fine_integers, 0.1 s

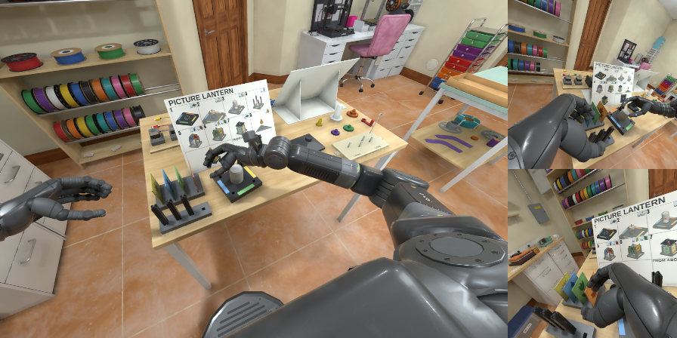R 480 -56 1025, -3 84 -54, 100 5 2, 35, tips 15 22 124, 23 72 126, 7 72 125, -10 40 66, -21 39 59. L 402 196 1110, -7 -82 -57, -100 9 0, 50, tips 15 -14 124, 21 -79 126, 4 -79 125, -12 -80 122, -28 -82 109. Base. Head -23 48. Camera 65 -29 1466, 61 -26 -75, -38 -92 0
48025,-5637,102489,-15639,-16703,-8743,3469,1523,2204,12449,2327,7158,12570,656,7190,12500,-974,4033,6606,-2118,3925,5936,40195,19624,111046,15522,-17016,8139,4992,1505,-1446,12433,2095,-7927,12564,410,-7949,12541,-1241,-8015,12163,-2764,-8226,10895,0,0,0,-3933,8397

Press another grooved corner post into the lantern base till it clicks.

45730,-2187,98821,-15919,-16445,-9001,3496,1538,2197,12447,2324,7162,12567,654,7235,12499,-980,4053,6561,-2092,3928,5940,40202,19636,111043,15524,-17012,8134,4987,1515,-1441,12434,2098,-7894,12561,406,-7991,12536,-1244,-8012,12160,-2759,-8287,10905,3,0,2,-3932,8395
